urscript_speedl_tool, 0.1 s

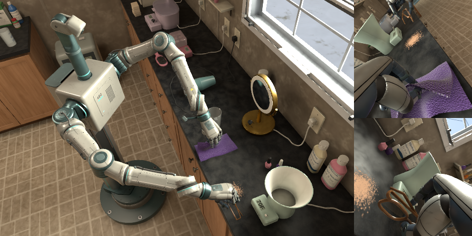R 110 1055 458, 43 86 -28, 89 -35 29, 17, tips 14 19 122, 15 70 122, 7 32 70, -8 29 64, -17 31 56. L 50 1090 778, 8 100 1, -48 3 88, 0, tips 22 -48 118, 22 -64 123, 6 -36 87, -8 -31 78, -19 -32 71. Camera 1135, -8 75 66, 99 11 0

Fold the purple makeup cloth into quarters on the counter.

speedl(in_tool([0.000, 0.000, 0.000, 0.00, 0.00, 0.00]), a=5) # right
rq_move(251) # right
set_thumb([0.000, 0.000, 0.000]) # right
set_index([0.000, 0.000, 0.000]) # right
set_middle([0.000, 0.000, 0.000]) # right
set_ring([0.000, 0.000, 0.000]) # right
set_little([0.000, 0.000, 0.000]) # right
speedl(in_tool([0.012, -0.092, -0.069, -0.05, 0.00, 0.03]), a=5) # left
rq_move(255) # left
set_thumb([0.000, 0.000, 0.000]) # left
set_index([0.000, 0.000, 0.000]) # left
set_middle([0.000, 0.000, 0.000]) # left
set_ring([0.000, 0.000, 0.000]) # left
set_little([0.000, 0.000, 0.000]) # left
